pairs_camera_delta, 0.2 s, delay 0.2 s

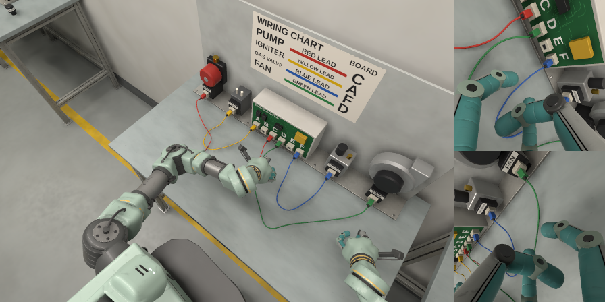R 404 259 868, 33 -23 92, -26 91 32, 36, tips 0 28 102, 22 12 146, -22 12 146. L 149 46 1008, 45 -18 88, 36 -86 -36, 36, tips 0 -28 103, 21 -12 147, -22 -12 146. Base. Camera 1896, -3 -52 -85

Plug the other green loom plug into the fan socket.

R: position x=-1 y=+1 z=-7 rotation rx=+0.1 ry=-0.1 rz=-0.2 grip=-11 thumb thumb_x=+0 thumb_y=-29 thumb_z=+30 index index_x=+1 index_y=+1 index_z=+0 middle middle_x=-1 middle_y=+1 middle_z=+0 | L: position x=-5 y=-2 z=-5 rotation rx=+0.0 ry=+0.1 rz=+0.0 grip=-13 thumb thumb_x=+0 thumb_y=+29 thumb_z=+30 index index_x=+0 index_y=-1 index_z=+0 middle middle_x=+0 middle_y=+0 middle_z=+0 | base forward=+0 left=+0 turn_left=+0.0
